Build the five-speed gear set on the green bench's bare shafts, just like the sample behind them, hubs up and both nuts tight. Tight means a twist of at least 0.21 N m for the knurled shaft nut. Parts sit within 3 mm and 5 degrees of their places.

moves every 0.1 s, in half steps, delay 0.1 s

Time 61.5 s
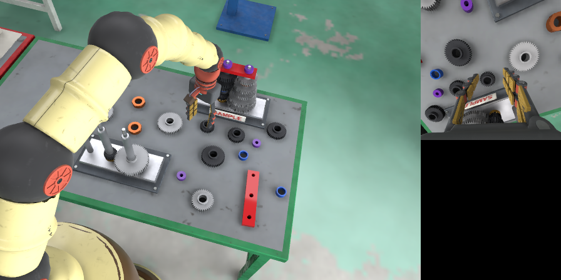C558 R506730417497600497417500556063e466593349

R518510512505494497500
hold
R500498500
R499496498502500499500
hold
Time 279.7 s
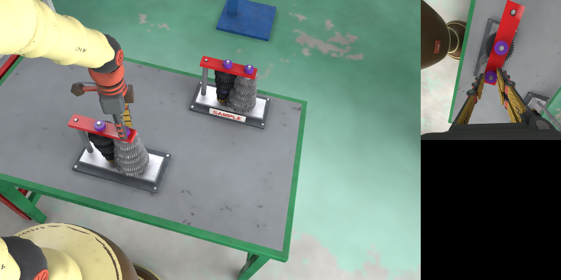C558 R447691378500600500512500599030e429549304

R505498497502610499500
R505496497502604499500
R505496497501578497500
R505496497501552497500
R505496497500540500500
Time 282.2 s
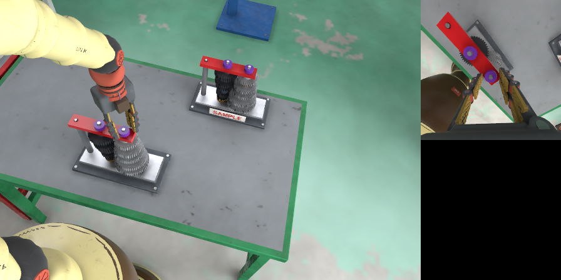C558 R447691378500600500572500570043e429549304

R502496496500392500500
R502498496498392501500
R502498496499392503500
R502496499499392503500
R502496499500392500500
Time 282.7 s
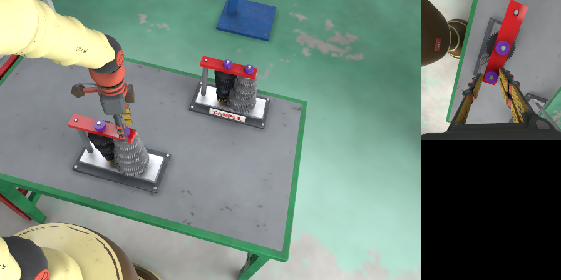C558 R448691378500600500468500595043e429549304

R501498497500392500500
R501498497500392500500
R502496496498392501500
R502496496498392501500
R502498499501392502500
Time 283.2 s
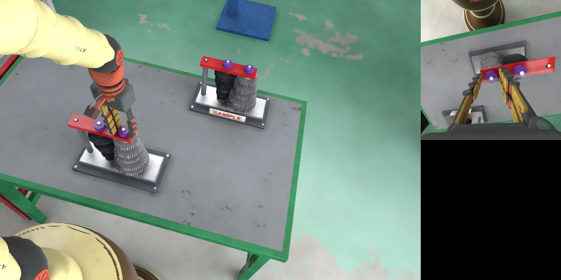C558 R447691378500600500402501521043e429549305

R502498499501392502500
R502496496500392500500
R501496497500390500500
R501496497500390500500
R502498499498392501500
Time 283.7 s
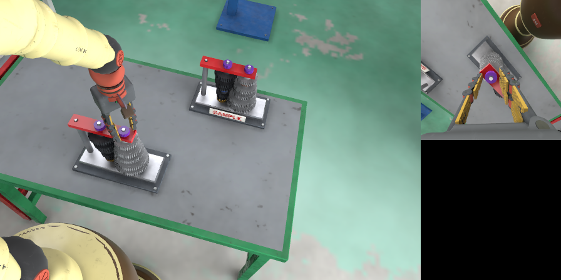C558 R447691378500600500425500434043e429549304

R502498499498392501500
R502498499500392500500
R502496496500392500500
R501496494501392502500
R501496497501394502460
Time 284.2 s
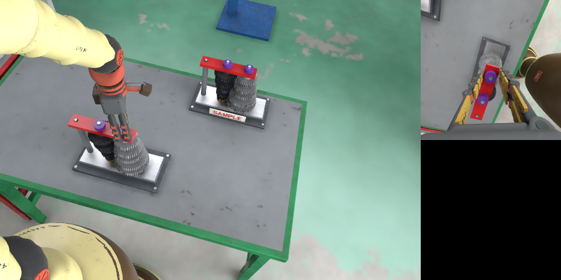C558 R448691378501600500518500402043e429549305

R501498497500404500460
R502498499498418501460
R502498499498452501500
R503496498500484500460
R502496496502498499465
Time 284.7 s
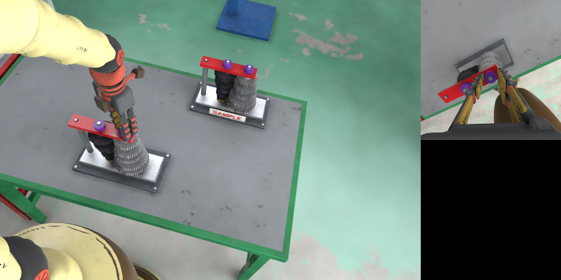C558 R447691378500600500577500436033e429549305

hold
hold
hold
R503496493500536500500
R503496493500572500500
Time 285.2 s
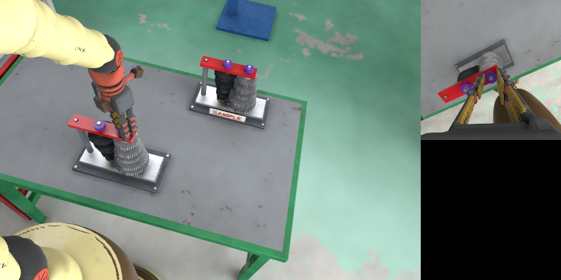C558 R447691378501600500575500434030e429549304

R503496493500594500500
R503496493500604500500
R503496493500608500500
R502496496500610500500
R502496496500612500500
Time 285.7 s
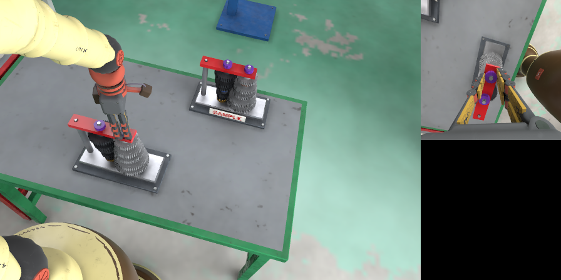C558 R447691378500600500494500400030e429549304

R502496496502612499500
R502496496502610499500
R502496496500608500500
R502496496500608500500
R502496496501610497500
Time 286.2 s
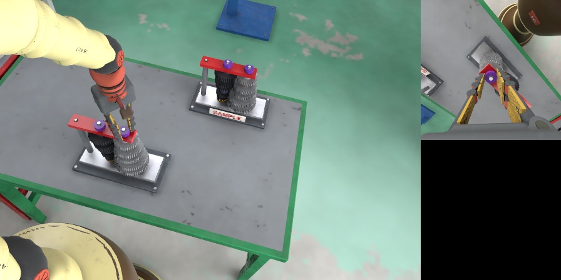C558 R447691378500600500411500455030e429549305

R503496498501610497500
R503496498502608499500
R503496498502608499500
R503496498502608499500
R503496498502608499500
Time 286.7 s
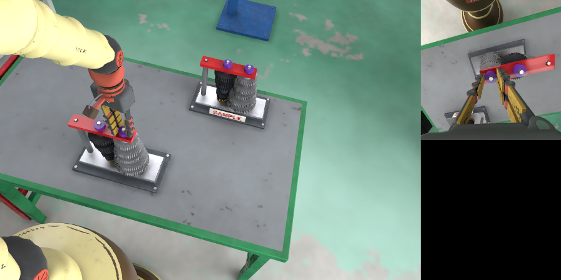C558 R447691378500600500421500562030e429549305

R503496498502608499500
R505496497502608499500
R505496497501608497500
R505496497499608498500
R505496497500608500500
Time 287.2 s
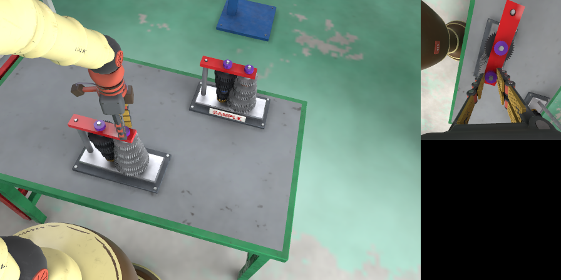C558 R447692378500600500502500600030e429549304

R505496497502608499500
R505496497501608497500
R505496497501608497500
R505496497499604498500
R505496497499574498500
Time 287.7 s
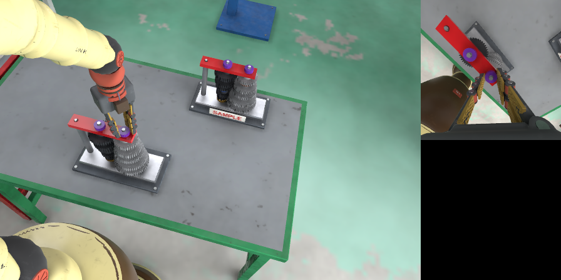C558 R447692378500600500586500550030e429549304

R504496495499544498500
R504496495501530497500
R504496495501526497500
R504496495500526500500
R504496495500524500515
